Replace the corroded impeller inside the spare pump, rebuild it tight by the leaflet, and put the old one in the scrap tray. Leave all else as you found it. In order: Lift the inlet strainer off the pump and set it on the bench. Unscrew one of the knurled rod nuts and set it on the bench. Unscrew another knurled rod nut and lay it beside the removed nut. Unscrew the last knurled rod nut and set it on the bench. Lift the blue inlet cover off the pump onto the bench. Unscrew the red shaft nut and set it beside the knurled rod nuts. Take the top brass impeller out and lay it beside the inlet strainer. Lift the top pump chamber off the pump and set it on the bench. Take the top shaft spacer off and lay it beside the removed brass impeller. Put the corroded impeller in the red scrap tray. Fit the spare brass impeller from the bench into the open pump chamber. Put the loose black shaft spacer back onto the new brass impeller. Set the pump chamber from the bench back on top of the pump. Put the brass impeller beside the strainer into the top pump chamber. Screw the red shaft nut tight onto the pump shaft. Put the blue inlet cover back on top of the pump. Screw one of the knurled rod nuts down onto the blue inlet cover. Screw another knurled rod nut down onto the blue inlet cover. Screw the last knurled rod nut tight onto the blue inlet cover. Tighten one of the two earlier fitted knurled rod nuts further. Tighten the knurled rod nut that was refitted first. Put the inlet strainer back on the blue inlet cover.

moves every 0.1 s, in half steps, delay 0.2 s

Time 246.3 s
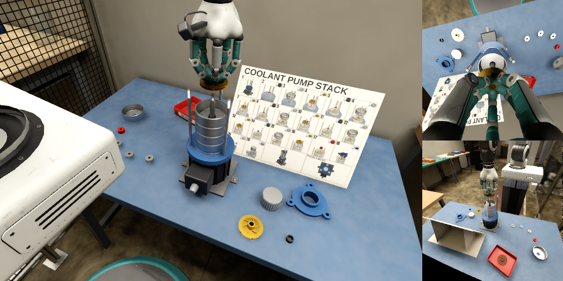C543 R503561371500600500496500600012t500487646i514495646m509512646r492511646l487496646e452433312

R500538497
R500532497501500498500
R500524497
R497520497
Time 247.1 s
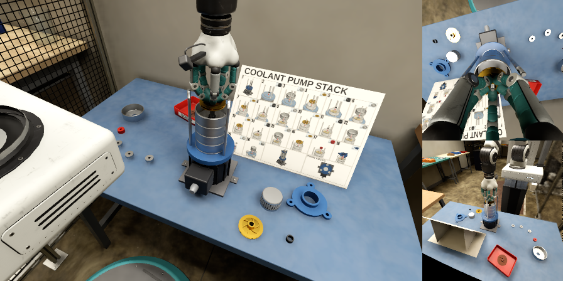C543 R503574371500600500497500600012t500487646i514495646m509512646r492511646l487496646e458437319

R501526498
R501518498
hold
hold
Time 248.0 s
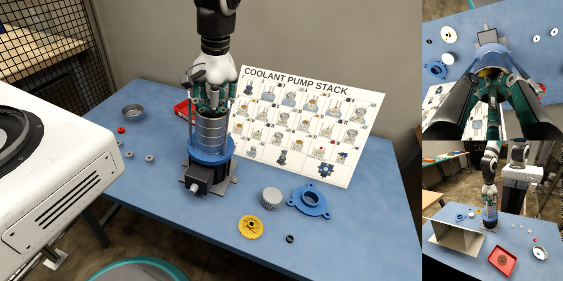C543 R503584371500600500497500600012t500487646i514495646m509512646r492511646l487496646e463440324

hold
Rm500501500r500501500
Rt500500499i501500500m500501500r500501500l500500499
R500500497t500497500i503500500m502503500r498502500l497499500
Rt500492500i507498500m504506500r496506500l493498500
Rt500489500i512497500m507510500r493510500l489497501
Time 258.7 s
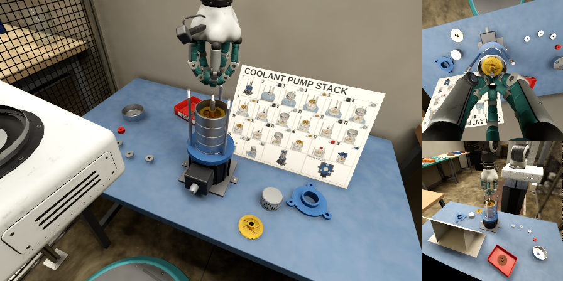C543 R503562371500600500496500600012t500485647i515495646m508511647r492511646l486495647e452433312

hold
hold
Rt500512493i486503492r511490492
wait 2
R501510498
R503522497
R503536497
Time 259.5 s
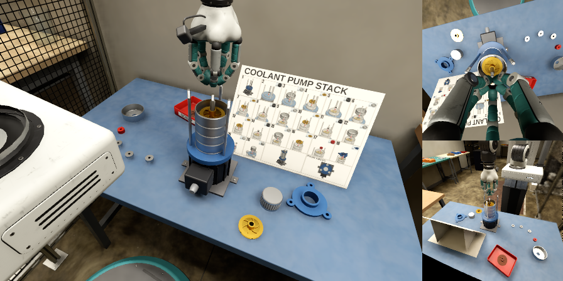C543 R503562371500600500496500600012t500485646i514495646m508511647r492511647l486495647e452433312

R501544498
R501548498
R500546497
R500536497501502498500
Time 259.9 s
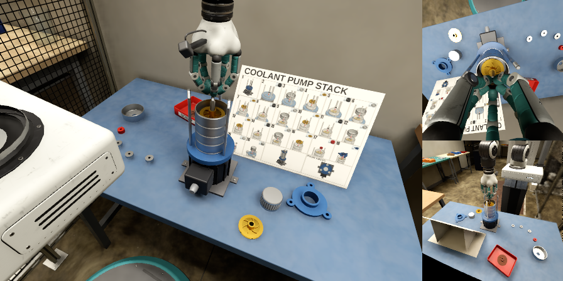C543 R503568371500600500496500600012t500485646i514495646m508511647r492511647l486495647e456435316

R500528497
R500522497
R500518497
hold
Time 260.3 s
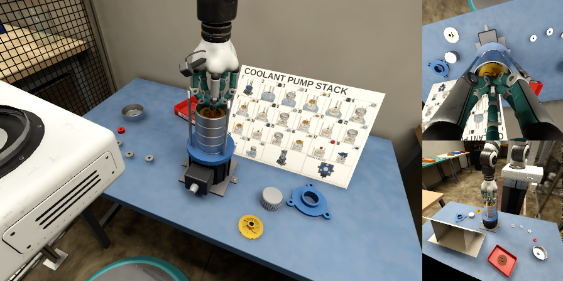C543 R503577371500600500497500600012t500485646i514495646m508511647r492511647l486495647e460438321

hold
R500500497
hold
Rt500509495i489503494m492491493r508492494l512501493
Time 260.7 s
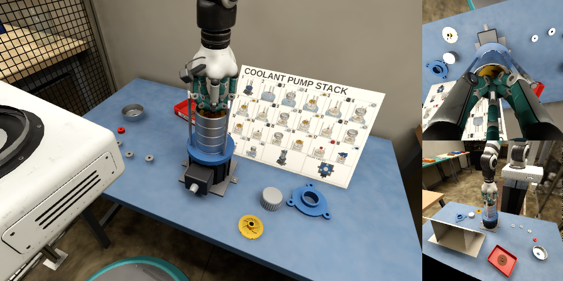C543 R503581371500600500497500600012t500486646i514495646m508511647r492511647l486495647e461439322

R500500497500502500500t500503498i496501498m497497498r503497498l504500498
R500500497500506500500t500499500i501500500m500501500r500501500l499500500
hold
Rt500499500i501500500m500501500r500501500
Rm500501500r500501500l499499500
Rt500497500i503499500m502502500r498502500l497498500
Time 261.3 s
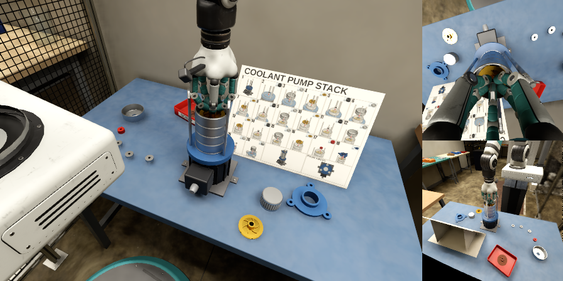C543 R503580371500600500500500600015t500484647i516495646m509512647r491513647l485495647e461439322

Rt500493499i507498499m505507499r495506499l493497499
Rt500491500i512496500m506509499r494508500l491497500
Rt500492500i515496500r494508500l491497500
R498494499i513497500r496505500
R498482499i509498500l497499500
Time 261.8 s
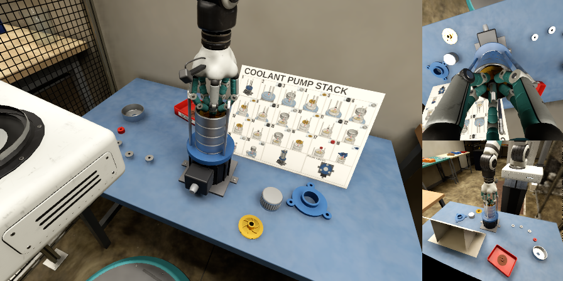C543 R503581371500600500500500600028t500477646i520492645m513518646r488518646l479493646e461439323

R498464499t500498500i507499500m502502500r498502500l498500500
R498440499t500495500i508499500m503504500r497504500l495499500
R496422502t500491500i510499500m505507500r495507500l492498500
R485414511t500489500i512498500m506509500r494508500l490497500
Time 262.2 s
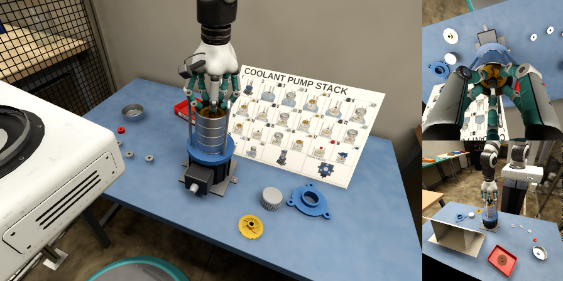C543 R503577371500600500500500600039t500473646i533488646m516522646r484523646l474491646e459437320

R469426526t500489500m507509500r493509500l489496500
R447458549t500489500i505498501m507510500r493510500l489496500
R428488565t500489500i505498501m507510500r493510500l489496500
R422502572t500489500i506497501m507510500r493510500l489496500
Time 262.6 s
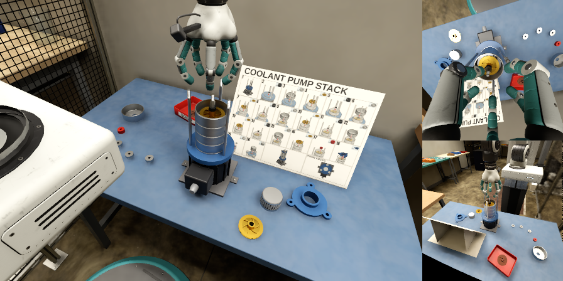C543 R500560374501600501500499600061t500461647i545486646m522531646r478531646l464488646e450433312

R422504572t500489500i509497500m507509500r493510500l488496500
R422506572t500490500i509497500m507509500r494509500l489497500
R421506570502498501500i505498500
R421504570
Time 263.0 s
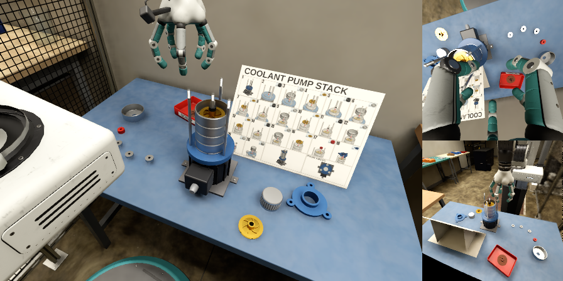C543 R486559387501600500500500600085t500449647i550484647m529541646r470541647l453484647e447434317

R421504570m501501500r499501500
R423504571
R423504571
R421504570
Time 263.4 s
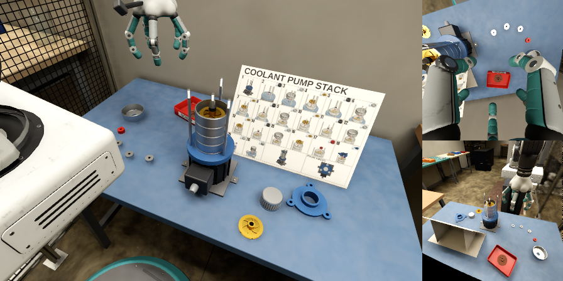C543 R468560403501600500499500600102t500441647i556482647m535548647r466548647l444482647e445437326

R421504570502498501500
R423508571
R424516569
R427530566
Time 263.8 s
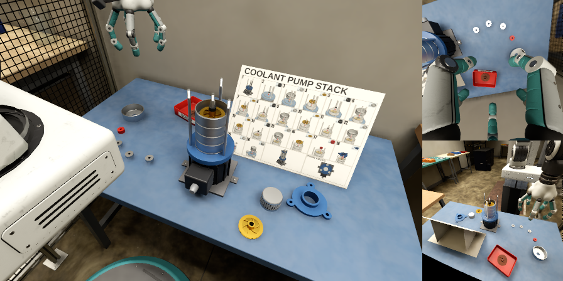C543 R449562421501600500499500600102t500441647i556482647m535548647r465548647l444482647e440442337

R432546560
R443566551
R455580540502498501500
R468592528
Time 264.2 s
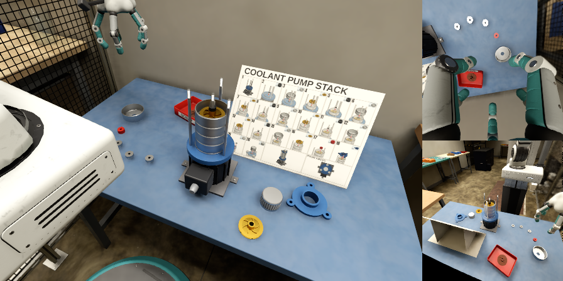C543 R432569437501600500498500600102t500441647i556482647m535548647r465548647l444482647e434451351

R480600517
R492604506
R500606500
R503606497
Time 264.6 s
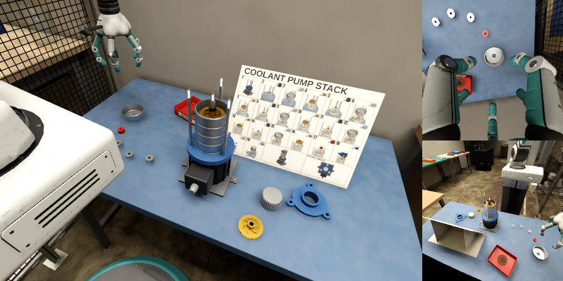C543 R424588444501600499497501600102t500441647i556482647m535548647r465548647l444482647e431464363

R503604497
R501596498
R501584496
R501558496
